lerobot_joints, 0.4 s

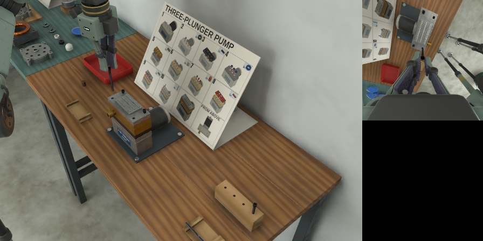R joints -65 109 53 121 -127 -109 -2, 544 -8 263, 0 -1 -100, -91 -40 0, 9. Torso joints 617. Base. Camera 246 -791 826, 41 60 -69, 82 -57 -1
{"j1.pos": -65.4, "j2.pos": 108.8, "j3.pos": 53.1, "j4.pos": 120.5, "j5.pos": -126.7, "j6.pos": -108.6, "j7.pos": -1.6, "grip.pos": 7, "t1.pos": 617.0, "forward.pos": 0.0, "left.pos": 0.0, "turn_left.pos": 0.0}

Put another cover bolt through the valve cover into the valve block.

{"j1.pos": -67.5, "j2.pos": 109.9, "j3.pos": 54.8, "j4.pos": 121.6, "j5.pos": -126.8, "j6.pos": -106.2, "j7.pos": 0.2, "grip.pos": 5, "t1.pos": 616.7, "forward.pos": 0.1, "left.pos": 0.0, "turn_left.pos": 0.0}
